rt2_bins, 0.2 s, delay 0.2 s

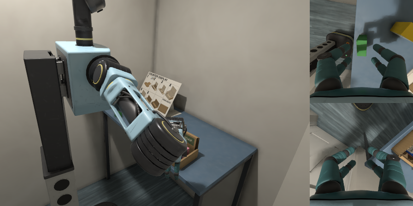R 289 -317 896, 5 -5 -100, 70 71 0, 28, tips 19 -22 131, 19 22 131, -19 22 131, -19 -22 131. L 348 424 907, -8 -2 -100, 97 24 -9, 50, tips 19 33 131, 19 -33 131, -19 -33 131, -19 34 131. Base. Camera -121 -760 1457, 51 76 -39, 84 -54 6

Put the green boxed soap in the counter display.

0 128 128 128 128 128 128 192 128 128 128 128 128 128 128 128 128 128 128 128 128 126 110 128 128 128 141 128 128 128 128 128 128 128 129 128 128 127 128 128 128 128
